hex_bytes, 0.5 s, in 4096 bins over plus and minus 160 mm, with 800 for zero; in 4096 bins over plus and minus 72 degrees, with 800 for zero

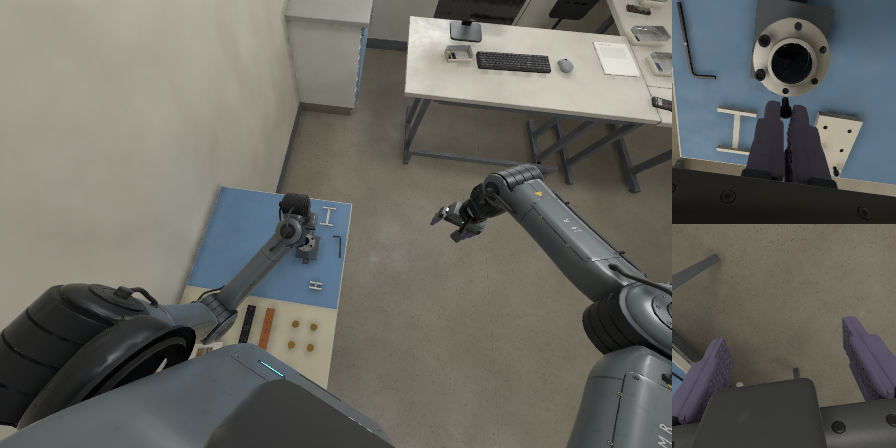R 373 701 231, 0 100 0, 88 0 -47, 94. L -112 788 255, 0 100 0, -99 0 16, 9. Base. Camera 933, 0 94 33, 100 0 0

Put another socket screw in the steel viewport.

8008008008008008000007FE8088B5800800800FFF800800800
